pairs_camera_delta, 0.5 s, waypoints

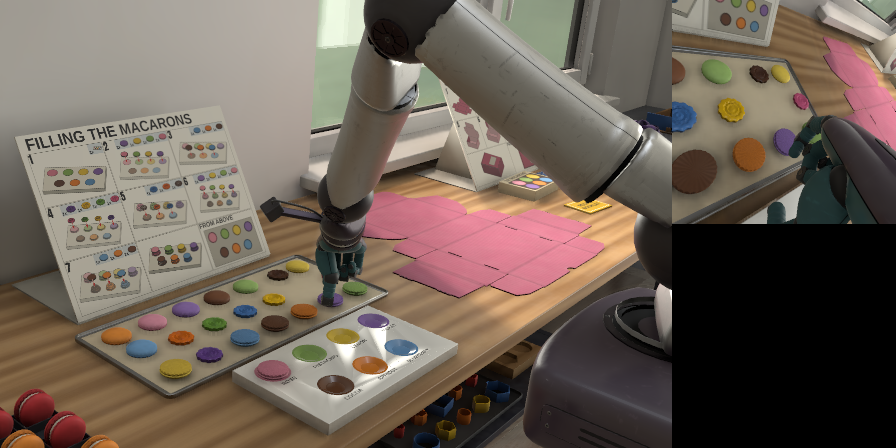R -15 114 1270, -7 94 34, 1 -34 94, 31, tips 16 15 108, 16 80 109, 6 43 74, -10 40 66, -21 39 59. Camera 599, 7 -94 -34

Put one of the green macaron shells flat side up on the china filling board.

position x=+46 y=-23 z=+117 rotation rx=-0.1 ry=+0.2 rz=+0.4 grip=+1 thumb thumb_x=+1 thumb_y=+1 thumb_z=+0 index index_x=+0 index_y=+0 index_z=+0 middle middle_x=+0 middle_y=+0 middle_z=+0 ring ring_x=+0 ring_y=+0 ring_z=-1 little little_x=+0 little_y=+0 little_z=+0
